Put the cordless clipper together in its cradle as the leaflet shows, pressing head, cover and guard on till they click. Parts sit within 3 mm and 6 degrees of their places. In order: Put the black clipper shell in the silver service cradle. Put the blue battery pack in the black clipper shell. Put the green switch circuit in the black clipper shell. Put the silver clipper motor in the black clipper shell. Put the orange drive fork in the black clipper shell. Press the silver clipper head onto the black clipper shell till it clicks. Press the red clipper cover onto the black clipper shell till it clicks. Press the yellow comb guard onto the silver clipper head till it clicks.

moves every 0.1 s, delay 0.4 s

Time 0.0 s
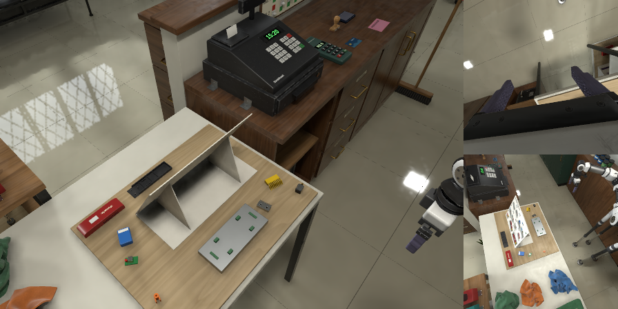C548 R608676346500600500426500433110e633629259

hold
B503499501
B510497502
B519494504
B529492506
B539489508
B547487509
B553485511
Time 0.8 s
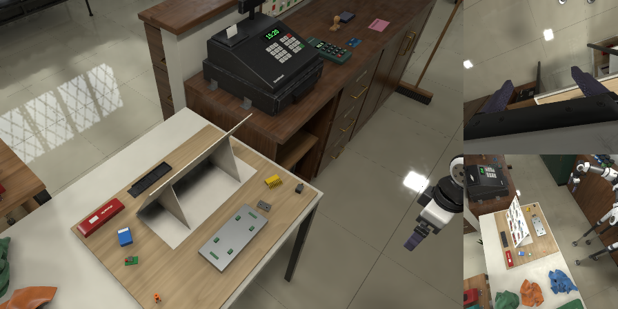C548 R606676349500600500427500432110e631629263

B558483512
B562482513
B565482513
B565482513
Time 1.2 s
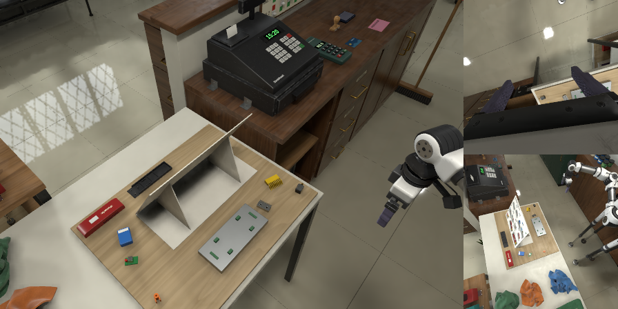C548 R592676367500600500429500430110e619629282

B565482513
B563482513
B559483512
B554485511
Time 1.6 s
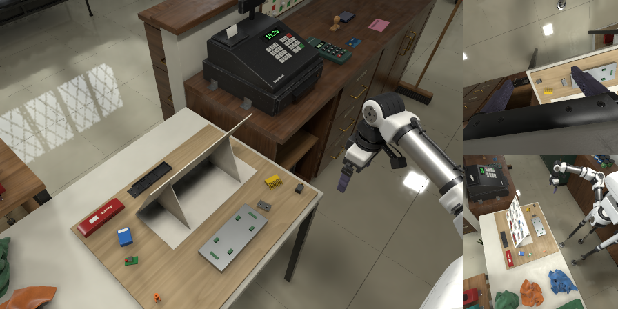C548 R571676393500600500431500427110e602629308

B548487510
B540488509
B532490507
B523493504
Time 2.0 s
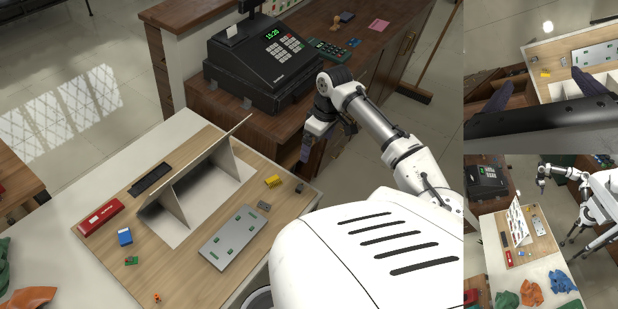C548 R551677416500600500434500425110e584629333

B513497502
hold
hold
hold
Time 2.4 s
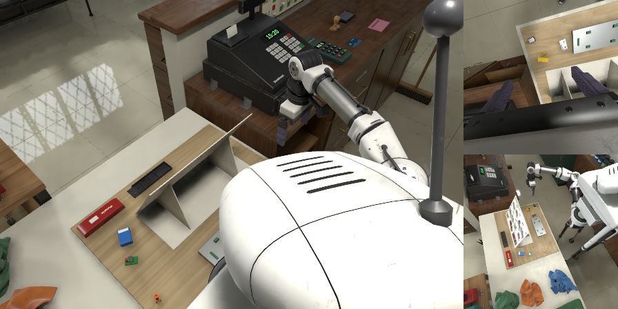C548 R540677428500600500436500424110e576629344

hold
hold
hold
hold
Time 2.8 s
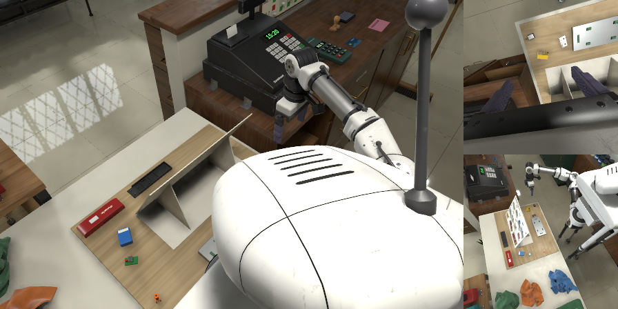C548 R538676429500600500436500423110e574629347

R491498501500500500460
R480496503500500500460
R469496505500502500460
R460497506500505500500e484493517
R449496507500512500460e478489521
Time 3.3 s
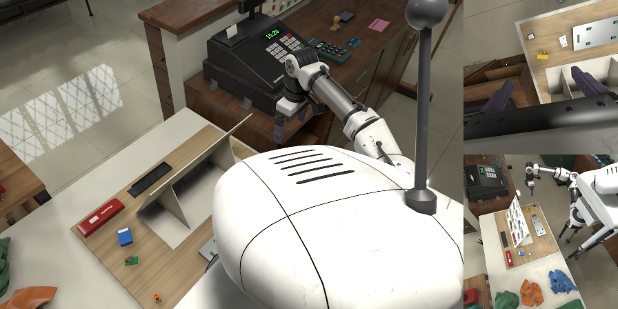C548 R538676429500600500436500423110e573629347

R442495507500519500469e476496526
R438498507500523500500e474504531
R437502508500525500500e469502531
R437505509500525500500e465497528
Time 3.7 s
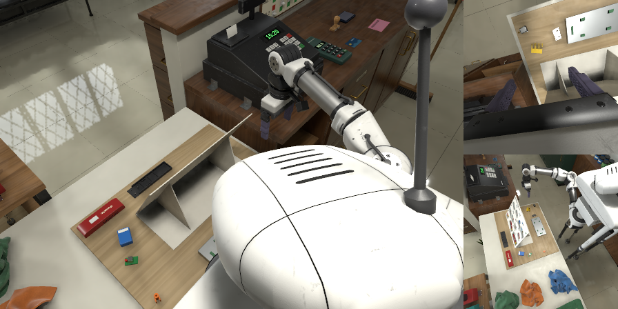C548 R523675431500600500431500427085e566626354

R438507508500525500500e464504529
R439511506501525501500e465512529
R440517505501525501500e464511525
R442522502500525500500e463507521
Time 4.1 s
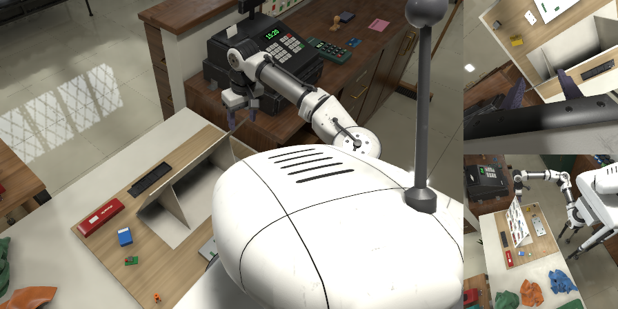C548 R499674433500600500413500451062e557626364

R442524498500525500500e462508520
R443527498501525500500e461509518
R444529500501524501500e459509516
R446530500500524501500
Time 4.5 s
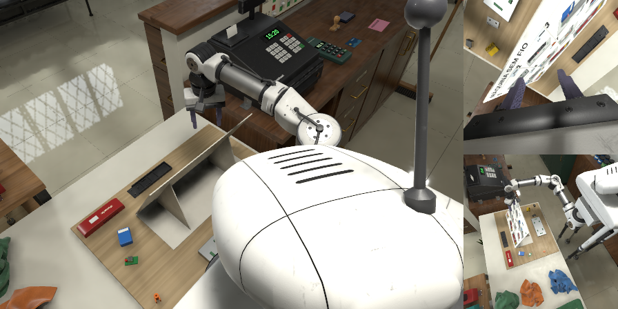C548 R470680436500600500400500491062e536630378

R448530498500524500500
R452527498501523500500
R456522499501520501500
R465518500501516501500
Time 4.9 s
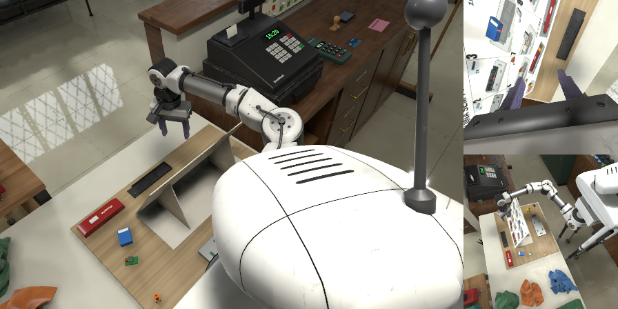C548 R448691435501600500403501523062e522633384

R474515500500512500500e475506501
R487508500500507500500
R496502500
hold
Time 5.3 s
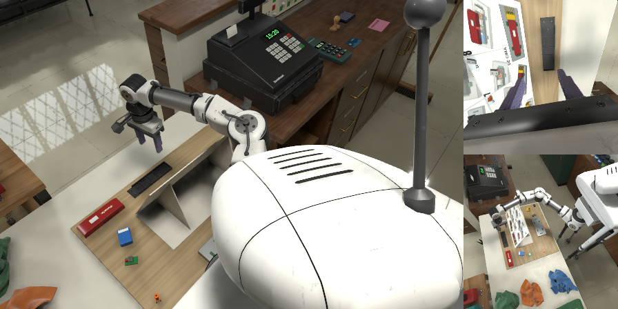C548 R427702433500600500416500554062e504639388

R500500500
hold
Re499490497
Re495480495
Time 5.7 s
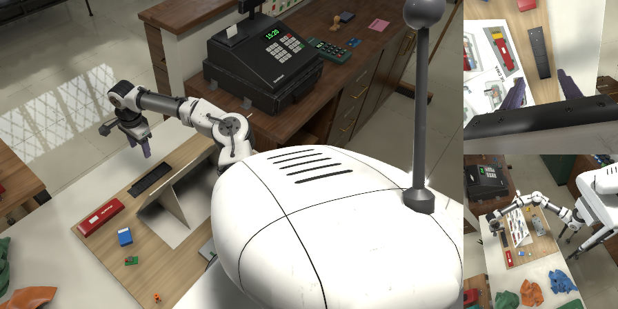C548 R420706433500600500423501564062e497641388

Re494477493
Re492478493
Re491480493
hold
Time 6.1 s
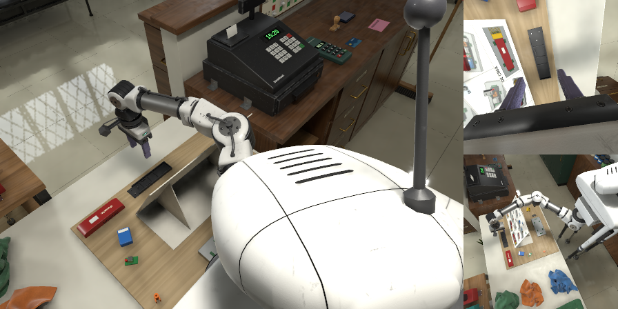C548 R420706433500600500423500564062e496637387

hold
R500500500
hold
hold
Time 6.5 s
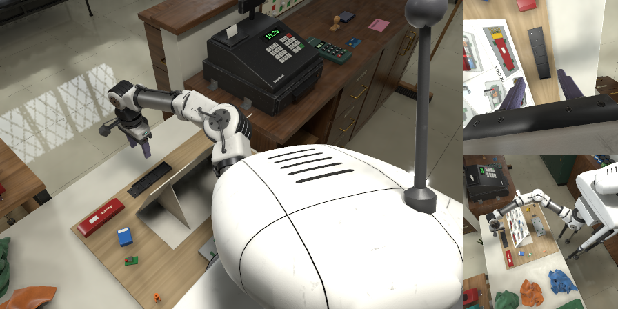C548 R420706433500600500423500564062e494630385

R500509500
R499520501e502516505
R499530502e501523507
R500536502e499522506
R500539500e498519504
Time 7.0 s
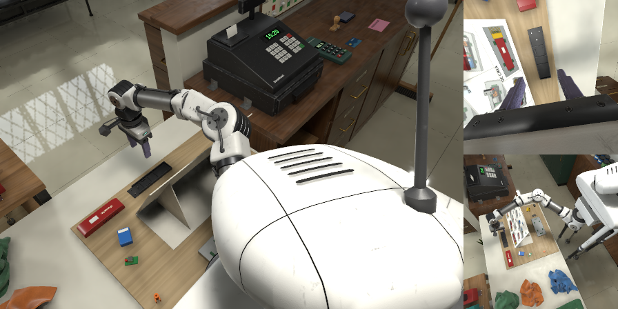C548 R420706433500600500423500564062e493629384

R499538499
R499532499
R501525500
R501516500
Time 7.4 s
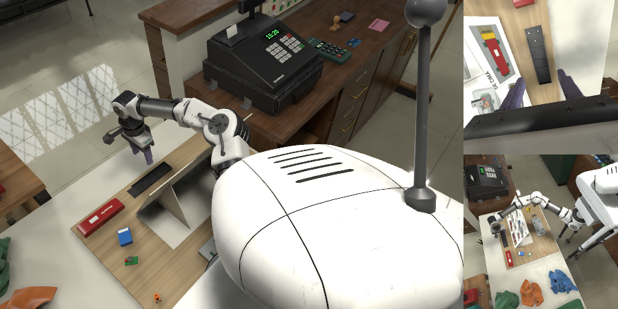C548 R420720434500600500423500564062e493639387

R500510500
R500504500
hold
hold
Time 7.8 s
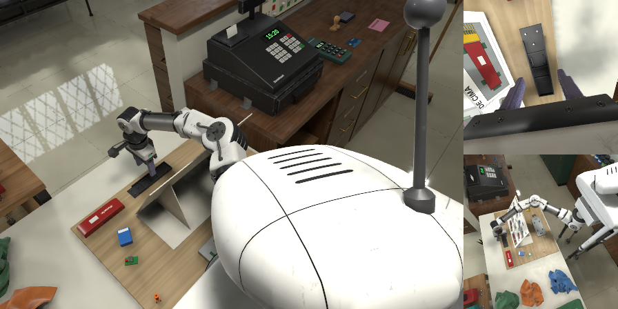C548 R420733433500600500423501564062e492646388

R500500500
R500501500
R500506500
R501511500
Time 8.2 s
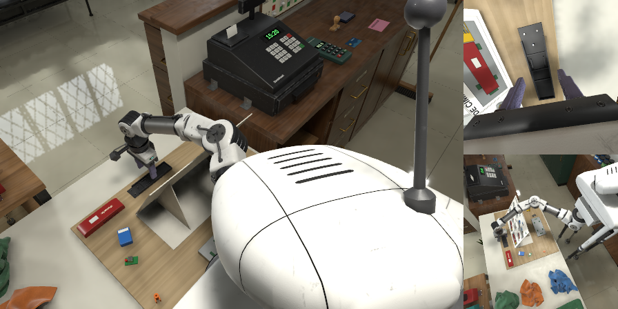C548 R420735433500600500423500564062e492647388

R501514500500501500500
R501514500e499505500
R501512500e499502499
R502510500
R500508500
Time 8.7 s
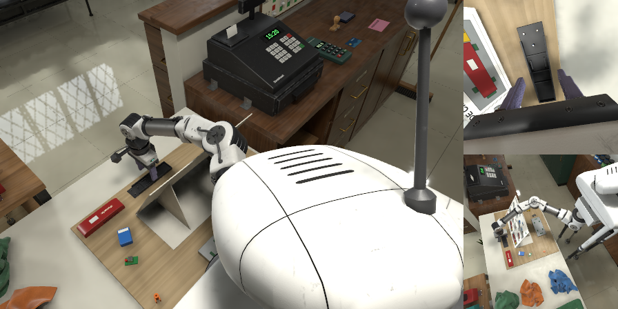C548 R420738433500600500423500564062e492648389

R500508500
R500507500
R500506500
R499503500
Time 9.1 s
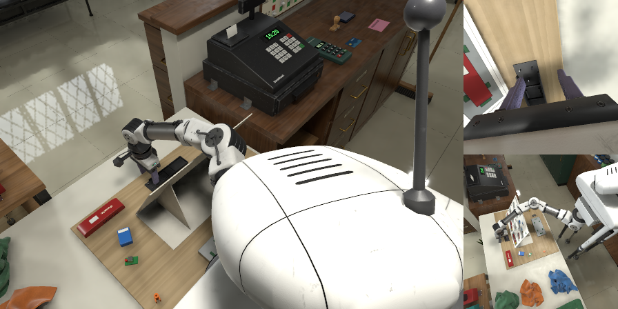C548 R420743433500600500423500564062e491650389

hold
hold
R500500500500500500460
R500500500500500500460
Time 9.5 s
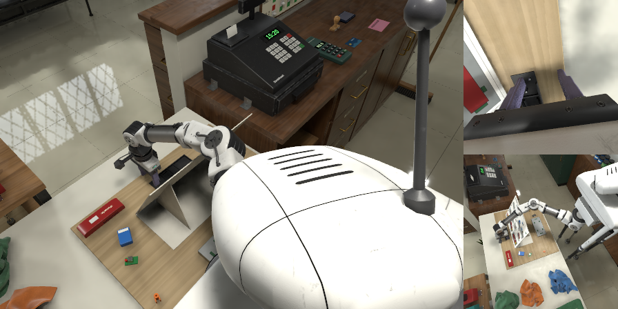C548 R420746434500600500423500564062e491652389

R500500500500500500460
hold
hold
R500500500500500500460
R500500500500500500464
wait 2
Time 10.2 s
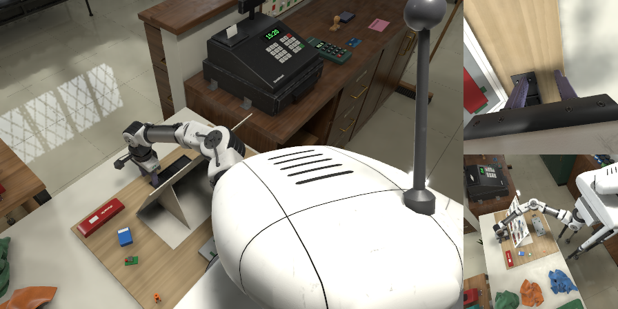C548 R420746433500600500423500564036e490652389

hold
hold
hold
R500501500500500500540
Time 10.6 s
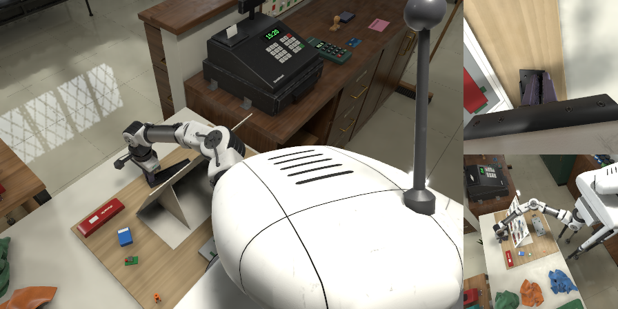C548 R420745434500600500423500564002e490652389

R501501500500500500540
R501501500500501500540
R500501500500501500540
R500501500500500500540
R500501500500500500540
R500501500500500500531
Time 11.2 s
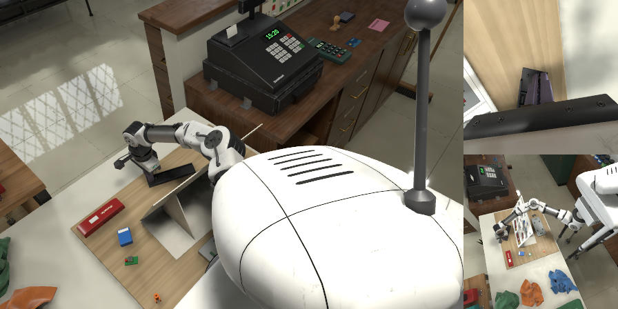C548 R420745433500600500423500564002e491652389

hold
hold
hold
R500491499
